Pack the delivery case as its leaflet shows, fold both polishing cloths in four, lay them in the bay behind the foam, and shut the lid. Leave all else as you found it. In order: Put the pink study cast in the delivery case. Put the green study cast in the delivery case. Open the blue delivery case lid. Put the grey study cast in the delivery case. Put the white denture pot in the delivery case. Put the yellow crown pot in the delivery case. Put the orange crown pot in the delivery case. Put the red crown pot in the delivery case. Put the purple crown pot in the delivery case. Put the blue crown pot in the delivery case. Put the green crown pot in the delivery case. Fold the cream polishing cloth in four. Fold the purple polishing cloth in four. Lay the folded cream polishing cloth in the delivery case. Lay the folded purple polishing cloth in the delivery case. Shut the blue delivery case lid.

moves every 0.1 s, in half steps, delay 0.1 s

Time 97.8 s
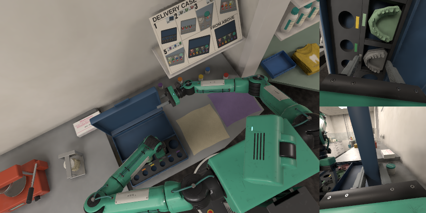C567 R451803377410500456456491589032e593790392 L456834317508600504455500589066e406744242

hold
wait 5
L504496499
hold
L504498499
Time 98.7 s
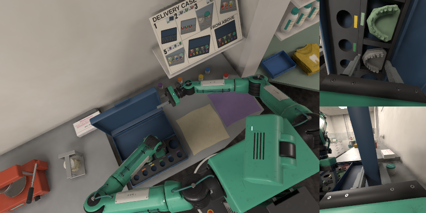C567 R451803377410500456456491589032e593790392 L457834317508600504455500589066e406744242

hold
hold
L503478497
L501454497
L500436494501498502500
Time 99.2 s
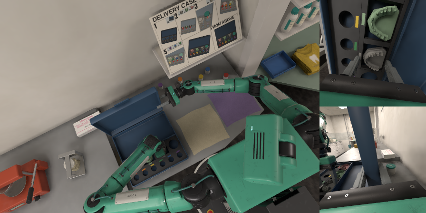C567 R451803377410500456456491589032e593790392 L457831317508600504455500589066e406744242

L496428489501494502500
L490428478500492500500
L484430467500490500500
L480432460498488501500
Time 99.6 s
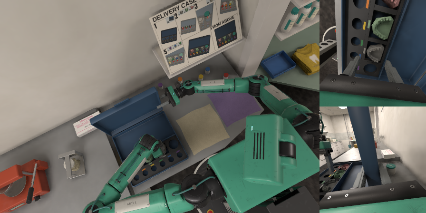C567 R451803377410500455456491589032e593790392 L454814312507600505450499586066e408738229

L476434455498488501500
L473436452500490500500
L471438453500490500505
L474436456500486500500
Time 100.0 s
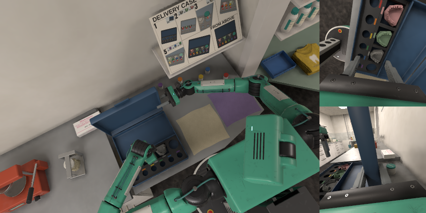C567 R451803377410500455456491589032e593790392 L447800302507600506442499582071e415734211

L475436458500482500500
L474436460498480501500
L474436460498480501500e532504453
L473438459500478500500e533510455
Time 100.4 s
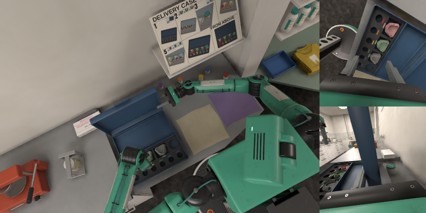C567 R451803377410500455456491589032e593790392 L441787294506600506432500574071e421733201

L470436457500478500505e534512458
L469436458498478501500e527510467
L469438458498478501504
L469440458500478500500
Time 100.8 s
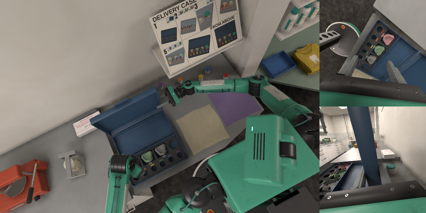C567 R451803377410500455456491589032e593790392 L433772284505600507419500559078e431736189

L471442459500480500500
L476454468498484501500
L484468478498488501500
L494482489
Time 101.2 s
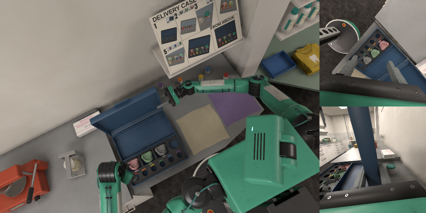C567 R451803377410500455456491589032e593790392 L427762277504600508413500549078e435736185

L501494496500498500505
hold
hold
L504498501500500500497
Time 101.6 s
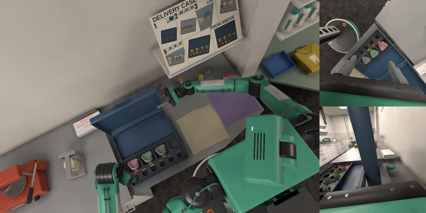C567 R451803377410500455456491589032e593790392 L427761276504600508412500548083e435736185

hold
hold
hold
R506496494505500502500
R509496489510500505500
